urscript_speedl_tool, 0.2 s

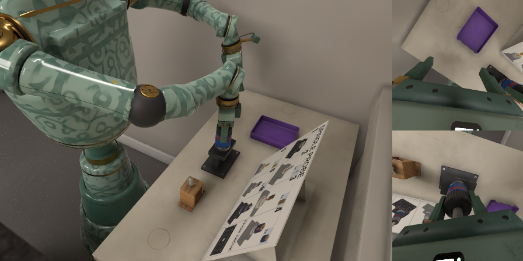R 98 617 681, 0 100 -1, 5 1 100, 52. L 175 555 913, 33 94 -5, -11 -1 -99, 110. Base. Camera 755, 1 67 75, 100 -1 0

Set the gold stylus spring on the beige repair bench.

speedl(in_tool([-0.004, -0.003, -0.005, 0.00, -0.01, -1.94]), a=5) # right
rq_move(159) # right
speedl(in_tool([0.000, 0.000, 0.000, 0.00, 0.00, 0.00]), a=5) # left
rq_move(0) # left
set_base([0.000, 0.000, 0.00])
